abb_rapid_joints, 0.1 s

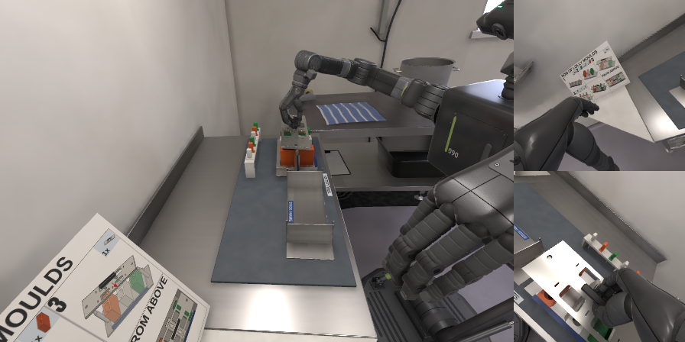R joints 118 71 -96 99 94 -84 32, 460 -370 149, -27 11 -96, 96 -1 -27, 1, tips 14 39 123, 21 58 125, 4 52 125, -13 54 121, -28 54 110. L joints 114 64 -66 92 83 -99 26, 480 378 302, 0 0 -100, -100 0 0, 96, tips 15 12 123, 21 -106 124, 4 -106 125, -13 -107 122, -28 -104 102. Torso joints 255. Base. Camera 680 531 534, -5 -84 -54, -99 11 -8
T_ROB_R: MoveAbsJ [117.9,71.4,-95.7,99.2,94.1,-84.1,31.7], vmax, fine, tool0;
T_ROB_R: g_MoveTo 1.1;
T_ROB_R: Set_thumb [13.9,38.6,123.2];
T_ROB_R: Set_index [21.1,57.6,124.8];
T_ROB_R: Set_middle [4.3,51.8,124.8];
T_ROB_R: Set_ring [-12.6,54.1,121.1];
T_ROB_R: Set_little [-27.9,54.0,109.7];
T_ROB_L: MoveAbsJ [114.0,63.7,-65.6,92.2,82.7,-99.2,26.3], vmax, fine, tool0;
T_ROB_L: g_MoveTo 96.0;
T_ROB_L: Set_thumb [15.0,12.0,123.1];
T_ROB_L: Set_index [21.1,-105.6,124.2];
T_ROB_L: Set_middle [4.0,-106.2,125.3];
T_ROB_L: Set_ring [-12.6,-106.9,121.5];
T_ROB_L: Set_little [-28.1,-104.4,102.2];
Set_torso [254.9];
Set_base [0.0,0.0,0.0];

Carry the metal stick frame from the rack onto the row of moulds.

T_ROB_R: MoveAbsJ [119.4,68.7,-98.0,94.8,97.7,-87.0,30.2], vmax, fine, tool0;
T_ROB_R: g_MoveTo 0.0;
T_ROB_R: Set_thumb [15.4,55.2,116.8];
T_ROB_R: Set_index [20.4,47.0,120.8];
T_ROB_R: Set_middle [4.4,49.8,123.9];
T_ROB_R: Set_ring [-12.1,50.1,119.1];
T_ROB_R: Set_little [-27.7,54.6,109.7];
T_ROB_L: MoveAbsJ [114.2,63.7,-65.5,92.2,82.8,-99.4,26.3], vmax, fine, tool0;
